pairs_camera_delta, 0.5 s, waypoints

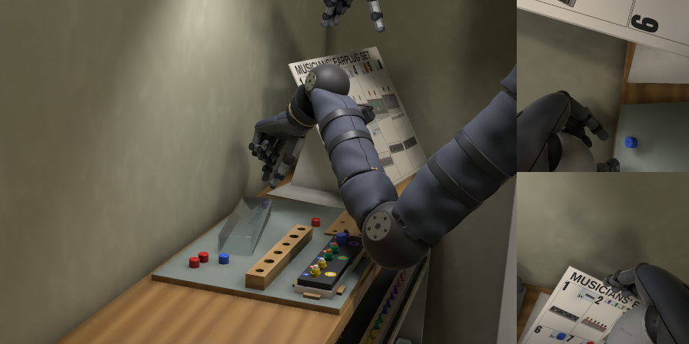R 171 -271 1384, -3 96 27, -74 -20 65, 96, tips 15 -12 123, 21 106 124, 4 106 125, -13 107 122, -28 104 102. L 22 10 1377, -35 92 18, 34 30 -89, 12, tips 15 -28 124, 15 -66 126, 6 -44 74, -9 -40 66, -21 -39 60. Camera 446, 3 -96 -27

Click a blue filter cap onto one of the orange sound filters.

R: position x=+0 y=+0 z=+0 | L: position x=-7 y=+17 z=+18 rotation rx=+0.3 ry=-0.1 rz=+0.3 grip=-1 thumb thumb_x=+0 thumb_y=+0 thumb_z=+0 index index_x=+0 index_y=+0 index_z=+0 middle middle_x=+0 middle_y=+0 middle_z=+0 ring ring_x=+0 ring_y=+0 ring_z=+0 little little_x=+0 little_y=+0 little_z=-1
